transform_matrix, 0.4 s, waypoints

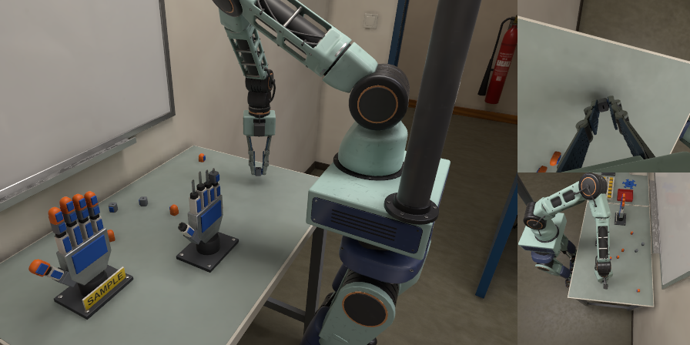R 410 -205 56, 0 0 -100, -87 -50 0, 21. Base. Camera -125 759 644, 42 -77 -48, -87 -49 1
matrix: 0.497 -0.868 -0.002 0.410 -0.868 -0.497 0.003 -0.205 -0.003 0.000 -1.000 0.056; gripper: 0.021
base: 0.000 0.000 0.000

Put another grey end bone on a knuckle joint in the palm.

matrix: 0.260 -0.966 -0.001 0.392 -0.966 -0.260 0.003 -0.077 -0.004 0.000 -1.000 0.157; gripper: 0.000
